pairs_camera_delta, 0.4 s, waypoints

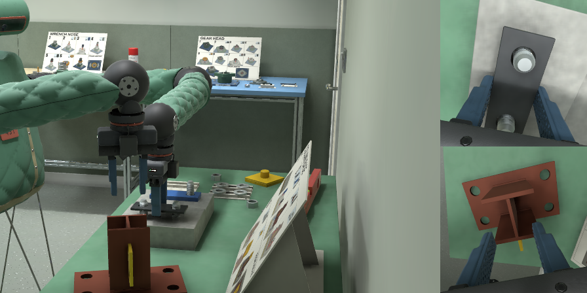R -181 82 1272, -1 97 25, 98 -4 20, 44. L -145 144 1543, -2 97 24, 15 -24 96, 47. Camera 602, 2 -97 -24

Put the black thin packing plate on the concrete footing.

L: position x=-1 y=+8 z=+2 rotation rx=+0.1 ry=+0.0 rz=-0.1 grip=-10
